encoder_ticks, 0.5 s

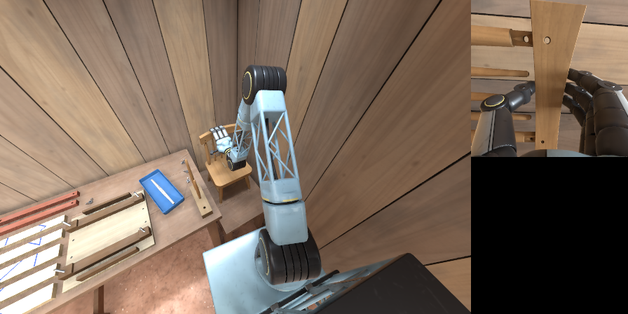R joints 15 49 10 126 -15 -84 -7, 821 -9 505, 99 13 2, -3 1 100, 49, tips 0 -36 175, 30 36 178, 0 36 178, -30 36 178. Torso joints 531. Camera 15 174 1162, 63 -25 -73, -37 -93 0
2214,2601,2166,3486,1878,1092,1972,49,0,-36,175,30,36,178,0,36,178,-30,36,178,531

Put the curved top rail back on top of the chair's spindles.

2212,2619,2163,3480,1875,1080,1968,34,0,-12,168,30,23,175,0,22,175,-30,22,175,531
